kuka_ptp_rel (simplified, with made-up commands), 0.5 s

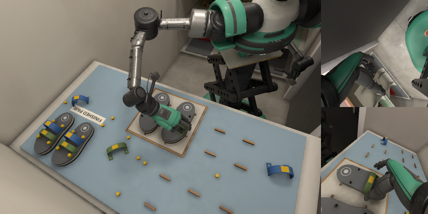R joints 76 111 -76 96 138 -78 -64, 316 -487 930, -21 20 -96, 68 73 1, 96, tips 15 -9 124, 23 102 126, 6 102 126, -10 41 66, -21 40 59. L joints -51 -2 4 135 -19 -101 42, 11 275 653, -77 -19 -61, -25 -78 57, 96, tips 15 12 123, 21 -106 124, 4 -106 125, -13 -107 122, -28 -104 102. Torso joints 208. Base. Camera 705 -572 1596, -58 5 -81, 23 97 -10

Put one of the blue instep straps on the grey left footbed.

R: PTP_REL {A1 0.38, A2 -5.67, A3 6.46, A4 4.69, A5 -4.12, A6 2.52, A7 7.67}
R: GRIP(95.9)
